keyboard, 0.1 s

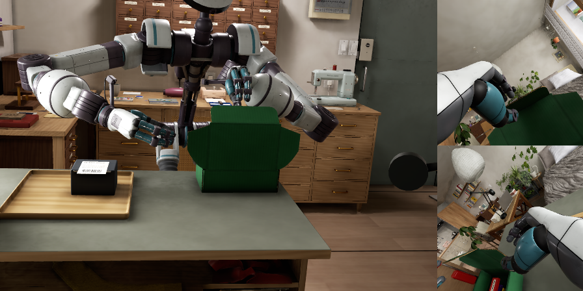R -128 318 1387, 94 26 20, 18 10 -98, 38, tips 21 28 154, 29 87 154, 6 87 154. L 79 234 1499, 14 64 -76, -11 77 63, 29, tips 21 -33 153, 30 -82 154, 6 -83 154. Base. Camera 1361, 1 24 97, 100 -6 0

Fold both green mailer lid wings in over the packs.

L> a1 r5 w6 i1
